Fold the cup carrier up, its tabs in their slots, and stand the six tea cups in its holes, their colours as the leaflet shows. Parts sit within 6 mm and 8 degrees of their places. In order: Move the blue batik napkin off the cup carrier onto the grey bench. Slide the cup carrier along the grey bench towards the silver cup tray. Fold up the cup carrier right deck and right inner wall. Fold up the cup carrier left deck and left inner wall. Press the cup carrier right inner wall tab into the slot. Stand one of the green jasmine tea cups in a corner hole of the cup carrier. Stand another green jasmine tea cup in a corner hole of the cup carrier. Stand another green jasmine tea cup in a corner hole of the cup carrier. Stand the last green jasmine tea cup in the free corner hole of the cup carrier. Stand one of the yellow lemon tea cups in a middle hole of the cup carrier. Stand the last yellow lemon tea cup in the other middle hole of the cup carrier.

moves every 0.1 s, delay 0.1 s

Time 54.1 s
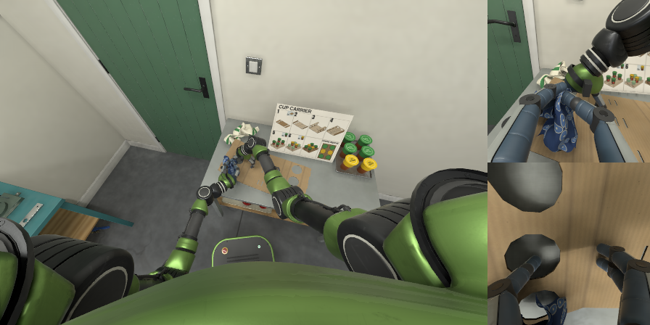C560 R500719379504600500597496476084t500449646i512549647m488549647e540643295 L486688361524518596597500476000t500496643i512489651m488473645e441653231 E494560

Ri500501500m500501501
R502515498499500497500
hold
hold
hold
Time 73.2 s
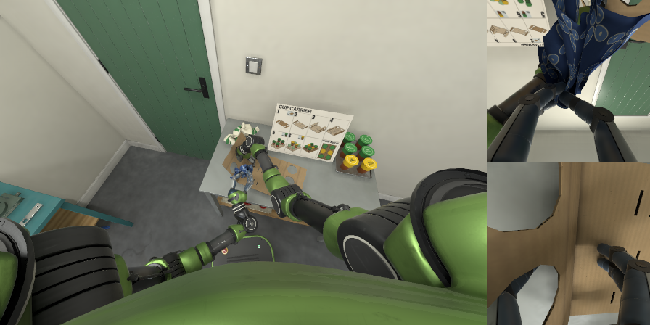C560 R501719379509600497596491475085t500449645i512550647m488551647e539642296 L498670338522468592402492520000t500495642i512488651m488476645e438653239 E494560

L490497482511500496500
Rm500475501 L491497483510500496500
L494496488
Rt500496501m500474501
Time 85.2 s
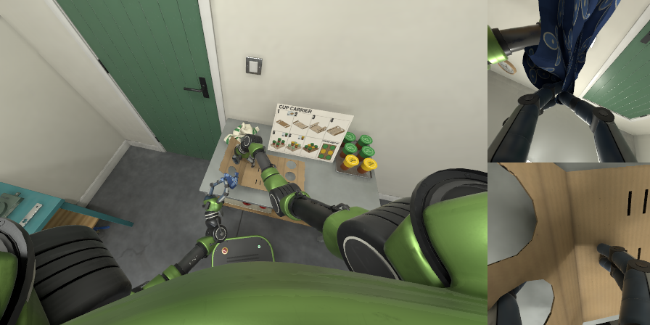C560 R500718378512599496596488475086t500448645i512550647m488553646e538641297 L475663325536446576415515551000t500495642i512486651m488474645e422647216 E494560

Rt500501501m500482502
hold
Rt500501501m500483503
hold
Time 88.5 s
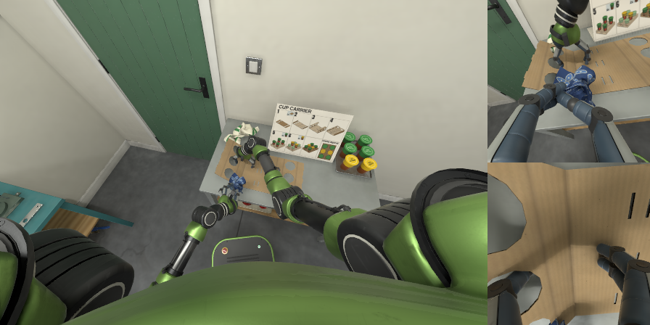C560 R501719379504600500597496476084t500449645i512549646m488551646e540643295 L487692325511559580593522471000t500491640i512488651m488476645e427645208 E494560

Rm500498500 L504514478471482488500
L504514475474486494500
Rm500498501 L503515473476489497500t500488492i500531484m500498500
Rm500498501 L502514472477490499500t500486491i500533483m500500499
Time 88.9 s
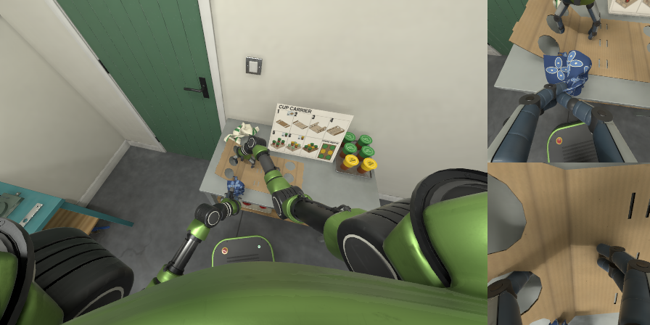C560 R501719379504600500597496476084t500449645i512549646m488551646e540643295 L488696317506578562599505484000t500491639i512489650m488476645e426646210 E494560

Ri500502501 L501513472478491499500
L501511473481493500500m500501500
Rt500496501m500497501 L501509476485495500500i500534482
Ri500502500 L501507478489498500500
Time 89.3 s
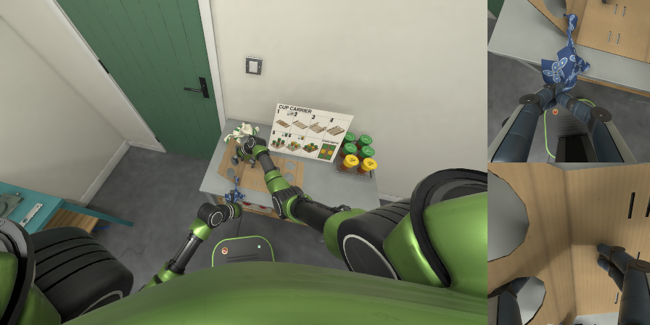C560 R501719379504600500597496476084t500449645i512550647m488551647e540643295 L488701306501592540600501494000t500490639i512487652m488476644e425647212 E494560

L501506479492499500500
Rm500496500 L500505479493500500500
Ri500501500 L500504478493500500500
Ri500499500m500495500 L499504477493501500500t500488491
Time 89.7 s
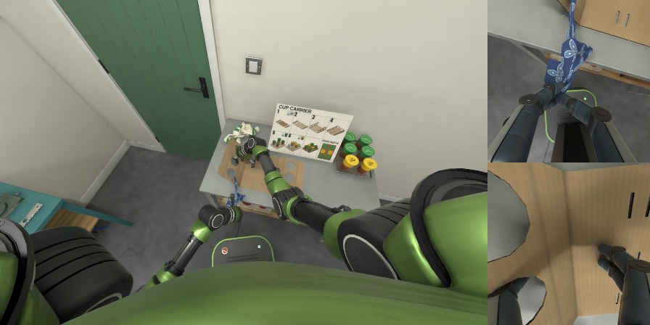C560 R501719378504600501597497476086t500449646i512551647m488552647e540643294 L488703301501594533600501495000t500490639i512486652m488476645e423646211 E494560

L499504477494501500500
Rt500497500i500498500 L499503481495501500500
Rm500494501
Rt500498500
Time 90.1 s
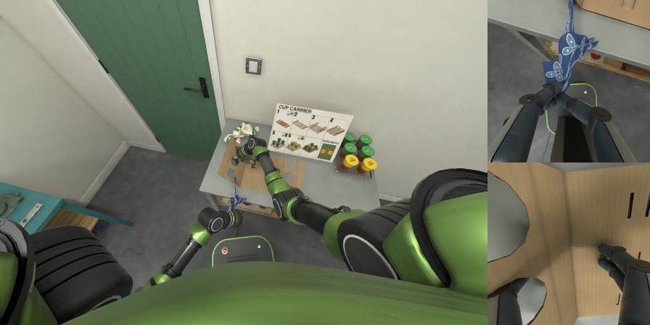C560 R501719378504600502597497477087t500447646i512551647m488552646e541644293 L488704295501596528600501495000t500490639i512486652m488476645e421645210 E494560

Ri500498500m500493501 L499500494498500500500
Rt500499500
Ri500498500
Ri500498500
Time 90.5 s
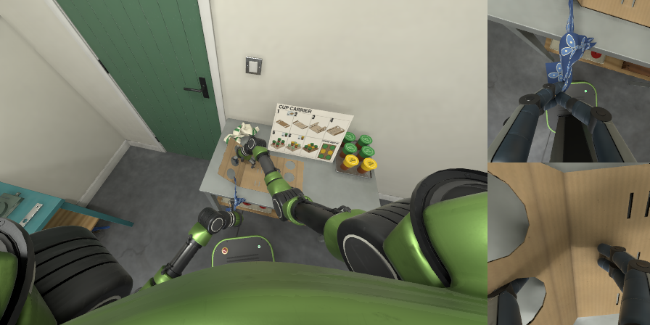C560 R501719378504600502597497477086t500447645i512551646m488551646e541644293 L488704295501596527600501495000t500490639i512486652m488476645e421645210 E494560

Rm500493501
Rt500500501i500498500
hold
Rm500492502
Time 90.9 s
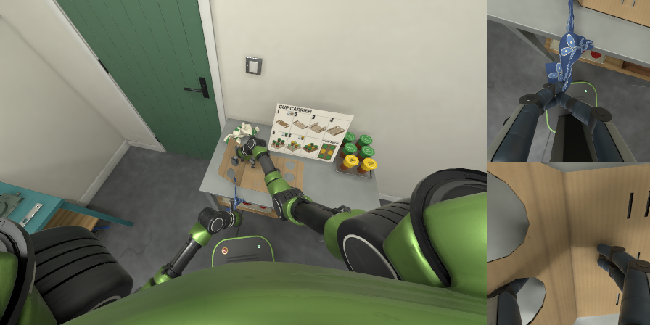C560 R501719378504600502597497477085t500448645i512550646m488551646e541644293 L488704295501596527600501495000t500490639i512486652m488476645e421645210 E494560

hold
hold
Rt500501500i500501500
Rm500491501
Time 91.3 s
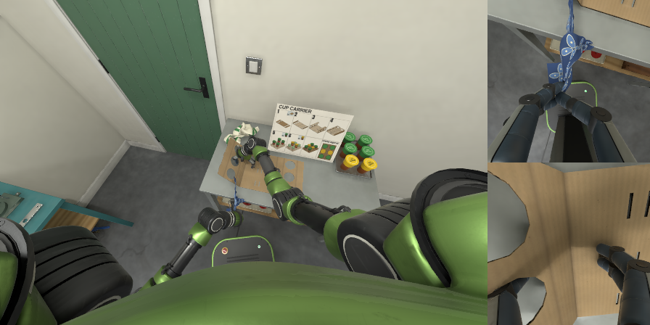C560 R501719378504600501597496477085t500448646i512549646m488551647e541644294 L488704295501596527600501495000t500490639i512486652m488476645e421645210 E494560

hold
hold
hold
hold
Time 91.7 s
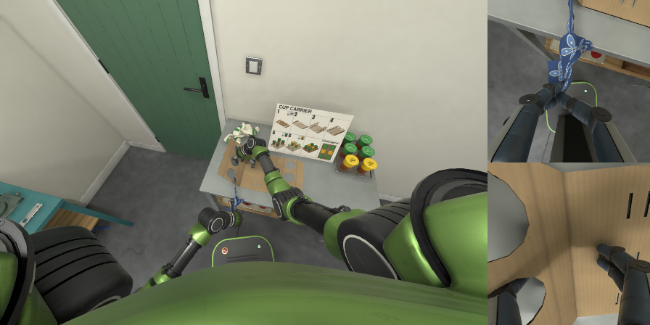C560 R501719378504600501597496477085t500448645i512550646m488551647e541644294 L488704295501596527600501495000t500490639i512486652m488476645e421645210 E494560

Rm500491501
Rt500502501
hold
hold
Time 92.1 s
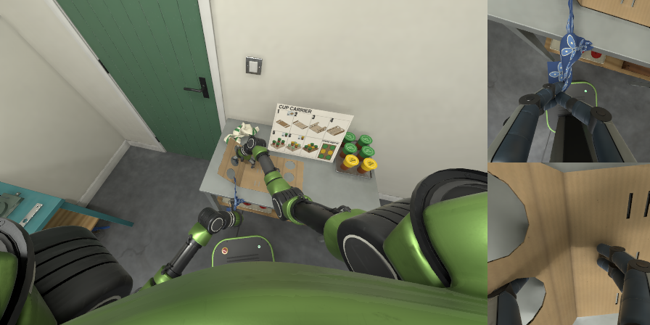C560 R501719378504600501597496477085t500448645i512550646m488551647e541644294 L488704295501596527600501495000t500490639i512486652m488476645e421645210 E494560

hold
Rt500502501
hold
Rm500490501
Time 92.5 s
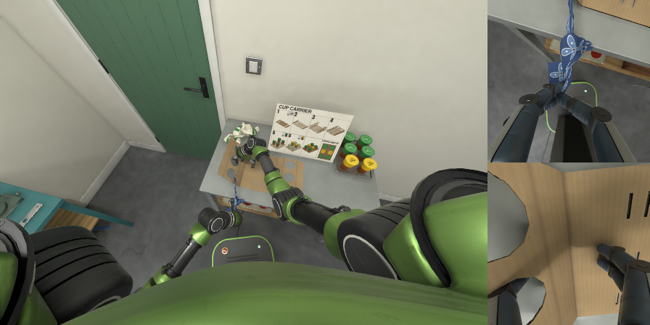C560 R501719378504600501597496477085t500448645i512550646m488551647e541644294 L488704295501596527600501495000t500490639i512486652m488476645e421645210 E494560

hold
Rt500503501
hold
hold
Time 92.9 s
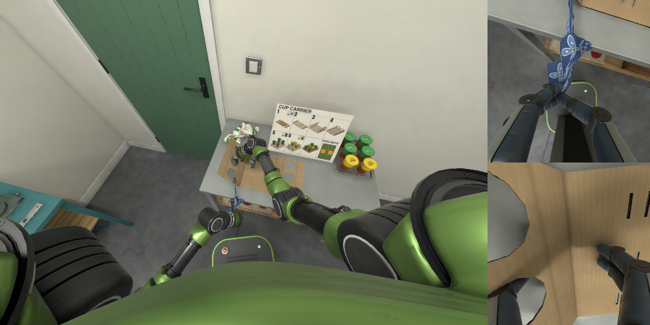C560 R501719378504600501597496477085t500448645i512550646m488551647e541644294 L488704295501596527600501495000t500490639i512486652m488476645e421645210 E494560

hold
hold
hold
Rm500489500
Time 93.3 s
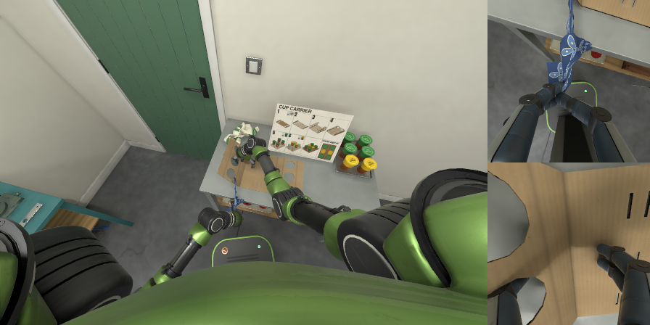C560 R501719378504600501597496477085t500448645i512550646m488551647e541644294 L488704295501596527600501495000t500490639i512486652m488476645e421645210 E494560

L500499496
R501511499 L502494504500501500500
R501510498t500503501 L505488513501501500500
L507482522503501500500
R502509498m500493501 L508481527503501500500
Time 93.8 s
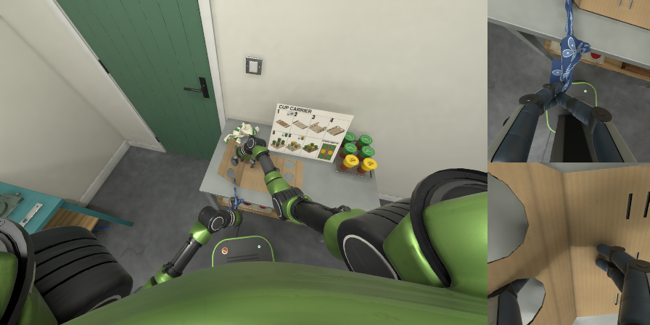C560 R500719379504600501597496477082t500449646i512550646m488547646e541643294 L489703297501596527600501495000t500490639i512486652m488476645e422646211 E494560

R503507497 L509481529504501500500
R505504495m500496501 L511482529504502500500t500492495i500532484m500495501
R506501493t500502501m500498501 L514483529505502500500t500498499i500527488m500490502
R508496491m500500501 L516485528505502500500t500500501i500524489m500488501
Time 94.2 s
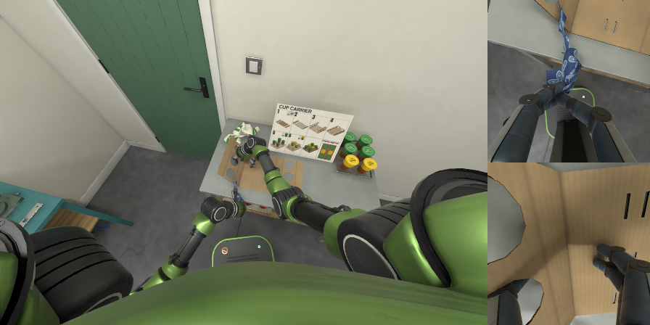C560 R501719378504600500597496477081t500448646i512550646m488543647e541644293 L493695307501595532600501493000t500490639i512486652m488474645e429649219 E494560

R508492490m500503500 L518486526505502500500m500492501
R507486491t500503500m500506499 L519486525505502499500
R504475494t500500499m500506499 L520489523505503499500t500499500
R502464497t500498499m500505499 L520492522505503499500
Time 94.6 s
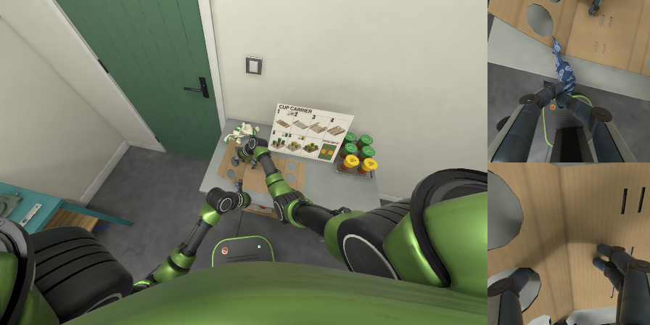C560 R503716374506600499597494476080t500451646i512550646m488546647e542645289 L499690316503593537600501491000t500490639i512487652m488464647e433652226 E494560

R501457498 L520495520505503499500
R503455498 L520498520505502499500
R516461497 L522502520505502499500
R530470496 L523506521505502500500
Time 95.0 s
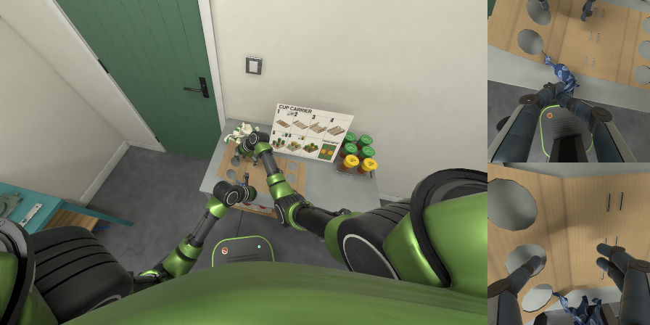C560 R504704374506600499597494476083t500449646i512550646m488550646e543646288 L505689323504591541599501488000t500491639i512487652m488464647e437653231 E494560

R543481494 L523510520504502500500
R550489494 L521513519503502500500
R553497494 L517516515502501499500
R553505494500500501500 L513518511502501499500
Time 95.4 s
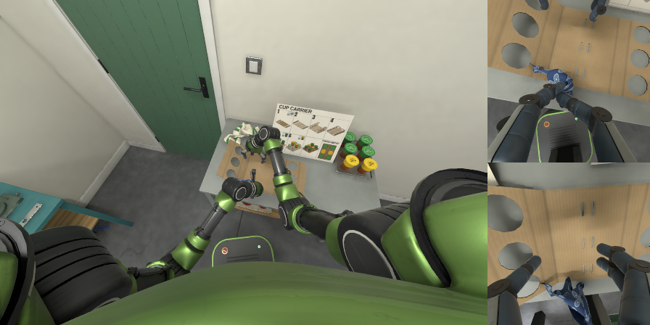C560 R516695373506600499597494476084t500449646i512550646m488550646e547648285 L512692330505589545599501486000t500491640i512487652m488464647e441653238 E494560

R553512493500500502500 L509519508
R552516493 L506521505
R552518493500499502500 L505522504
R549518493501499502500 L504523503
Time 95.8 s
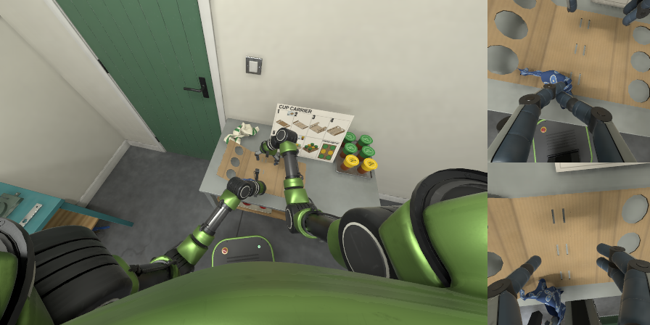C560 R537699370504600499597496476084t500449646i512550646m488550646e553649280 L516700334506588547599501485000t500491640i512487652m488464647e444653242 E494560

R540519494501500502500 L504524503
R528519495 L504525503
R515519497500500500500 L503527502
R506517499 L502526502
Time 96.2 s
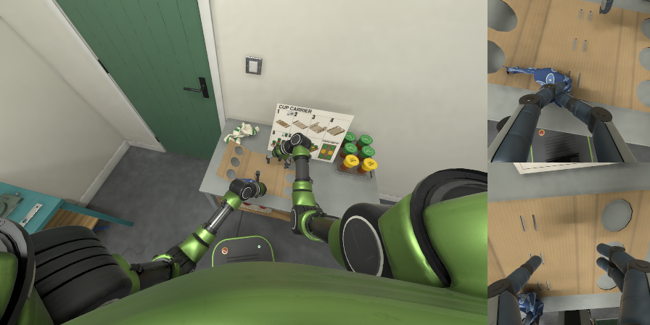C560 R549705369501600500597499477084t500449646i512550646m488550646e556650279 L518707335506588547599501485000t500491640i512487652m488464647e444653243 E494560

R501512500 L501518500
L500509500500500500500
hold
L499500499
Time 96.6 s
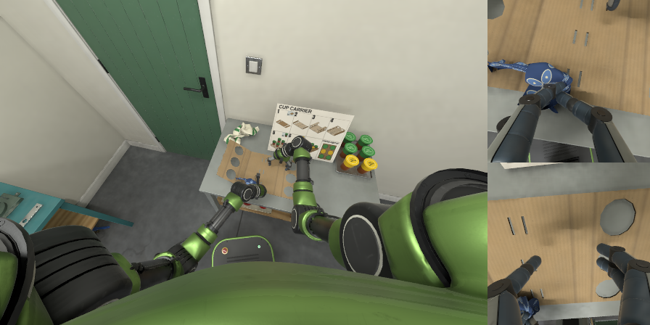C560 R551710369501600500597499477084t500449646i512550646m488550646e556649279 L518714336506588547599501485000t500491640i512487652m488464647e445653244 E494560

hold
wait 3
R499499499 L499498499
hold
hold
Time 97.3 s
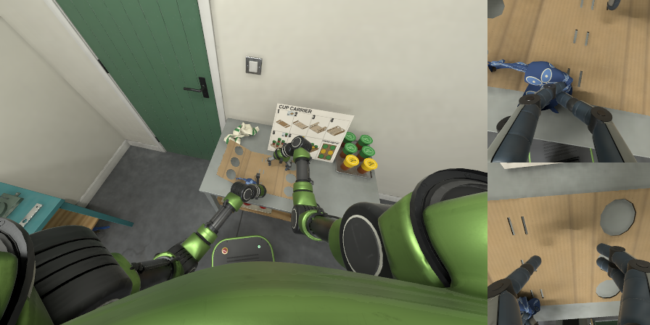C560 R551710369501600500597499477084t500449646i512550646m488550646e556649279 L518714336506588547599501485000t500491640i512487652m488464647e445653244 E494560

hold
hold
hold
hold
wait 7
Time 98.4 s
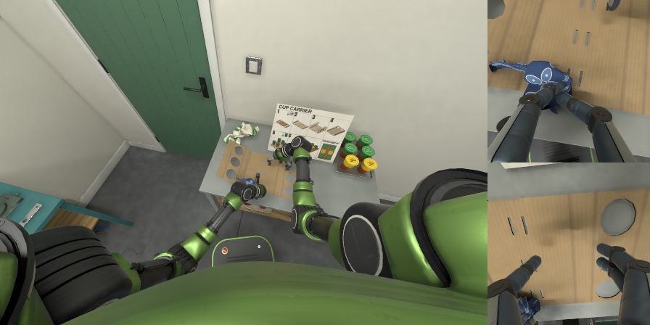C560 R551710369501600500597499477084t500449646i512550646m488550646e556649279 L518714336506588547599501485000t500491640i512487652m488464647e445653244 E494560

hold
hold
hold
hold
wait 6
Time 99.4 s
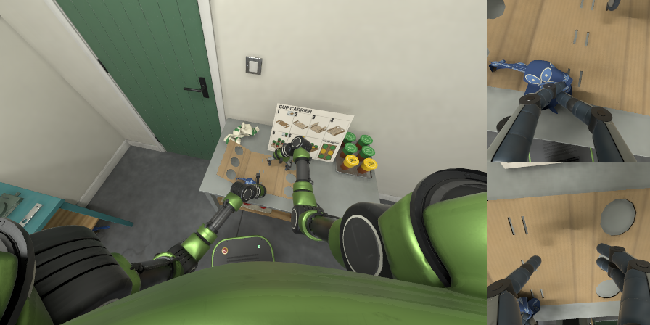C560 R551710369501600500597499477084t500449646i512550646m488550646e556649279 L518714336506588547599501485000t500491640i512487652m488464647e445653244 E494560

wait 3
R499499498 L499497499
R501498493 L495485500
R503497488500501501500 L490471503500501500500
R504495482500502501500 L485459505500502500500
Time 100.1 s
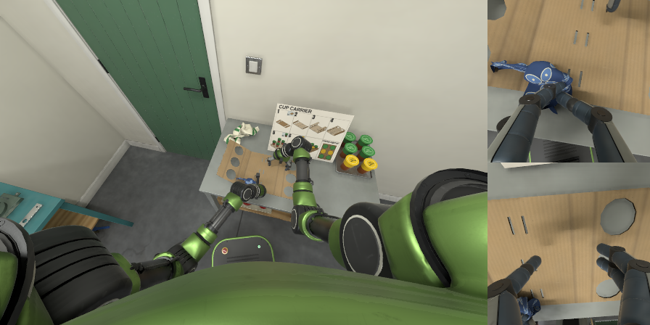C560 R551710368501600500597499477084t500449646i512550646m488550646e556650278 L517711336506588547599501485000t500491640i512487652m488464647e445653243 E494560

R503495479500502501500 L482454508
R498495476 L474457514t500498499i500525489m500501500
R493496475 L465463520501501500500t500495497i500527487m500503499
R488496473 L458469525502500500500t500493496i500529486m500506499
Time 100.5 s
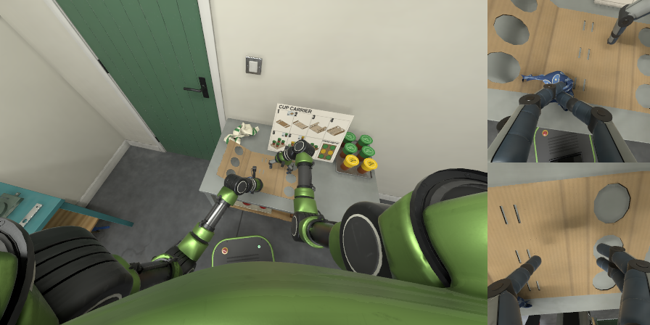C560 R551708361500600500597500475084t500449646i512550646m488550646e555652270 L510697340507588547599501483000t500491639i512487652m488465647e444653243 E494560

R484497472 L454473527502500500500t500491494i500531484m500507499
R480498473 L453477529502500500500t500489493i500533483m500508499
R475499475 L454480530502500500500t500487491i500535481m500508499
R466502478 L461486528503500500500m500505499
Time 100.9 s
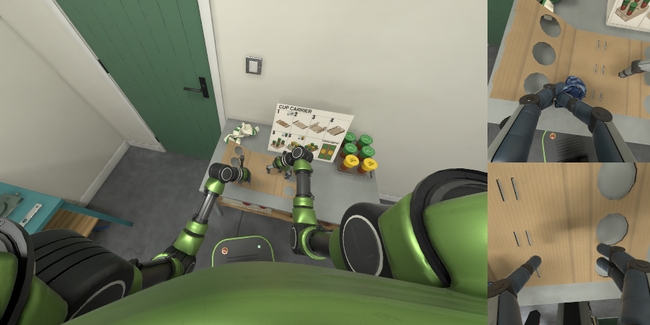C560 R547708353500600500597500475084t500449646i512550646m488550646e554653263 L497688348508587548598500483000t500490639i512487652m488471645e444653244 E494560

R457504480 L469491525t500492495i500531485m500498501
R451506483 L475496522503500500500t500497498i500526488m500491501
R450507485 L479498522t500499500i500523489m500488501
R456513489 L483499520
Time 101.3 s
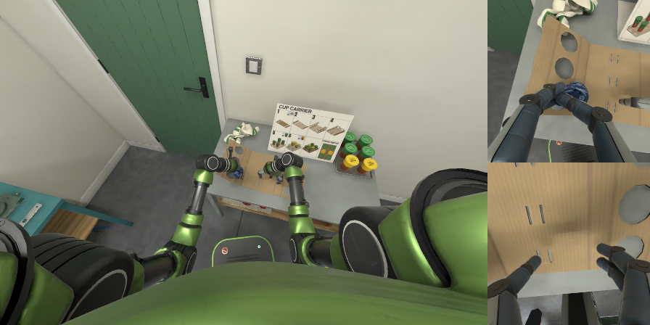C560 R531709346501600499597499475084t500449646i512550646m488550646e553653255 L484685359509586551598500482000t500491639i512487652m488470646e445653250 E494560

R464519493500500500500 L488500518
R474524497 L492500514501499501500m500498500
R483524499 L496501510
R491521499501500500500 L498501506
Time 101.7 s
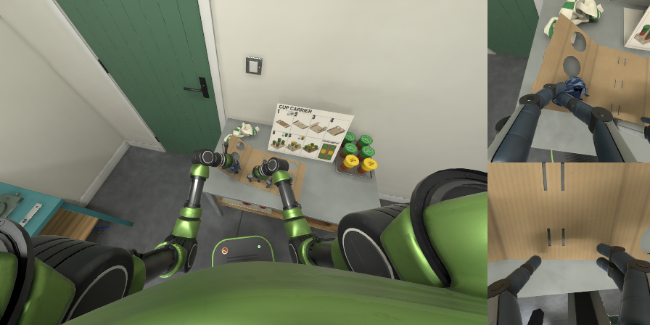C560 R520715343501600499597498475084t500449646i512550646m488550646e553653255 L480685364509585552598501483000t500491639i512487652m488464646e445652254 E494560

R497517499 L498500504
R500511498
hold
hold
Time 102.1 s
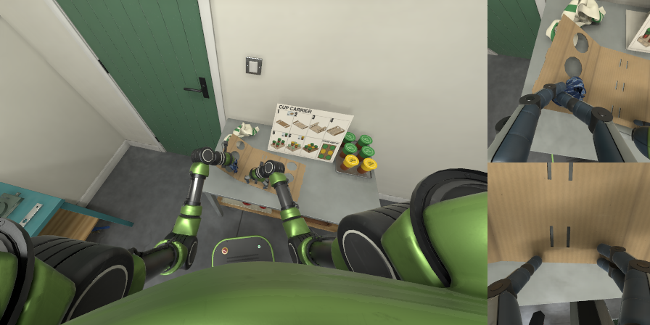C560 R518719345501600501597500475083t500450645i512550646m488550646e552653256 L479685367508585552599501483000t500491639i512487652m488464646e445652257 E494560

Rt500498501i500500501m500499501
Rt500497501
hold
Rm500499501
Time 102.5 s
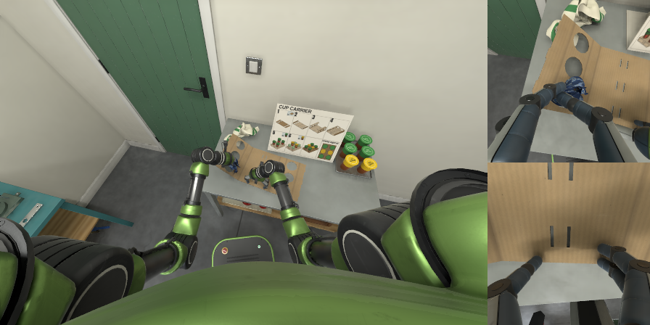C560 R518719345501600501597500475083t500451645i512550646m488551646e553653257 L479685367508585552599501483000t500491639i512487652m488464646e446652257 E494560

Rt500496500 L501500500500500499500
L501501501
Rm500499501
Rt500495500
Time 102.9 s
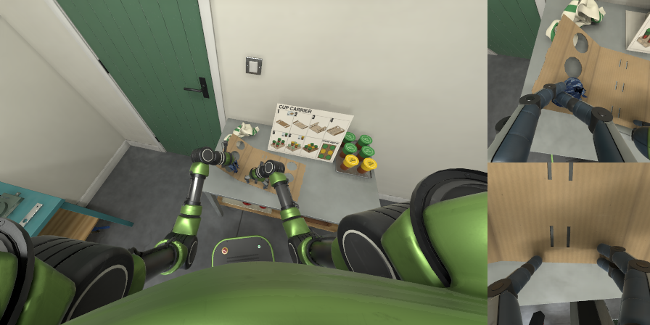C560 R518719345501600501597499475083t500450645i512550646m488550646e553653257 L480685367508585552599501483000t500491639i512487652m488464646e446652257 E494560

hold
Ri500500501
hold
Rt500495500
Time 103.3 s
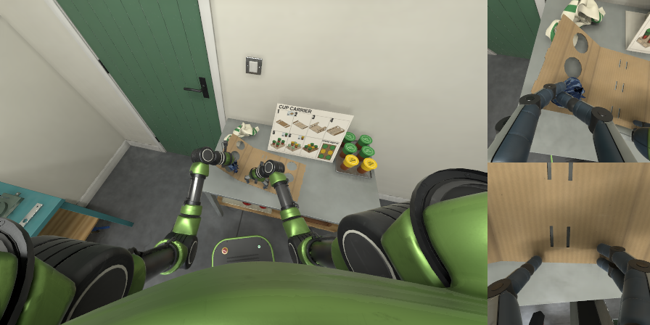C560 R518719345501600501597499475083t500450645i512550647m488550646e552653257 L480685367508585552599501483000t500491639i512487652m488464646e445652257 E494560

hold
Rt500494501
hold
Rt500494500m500499501
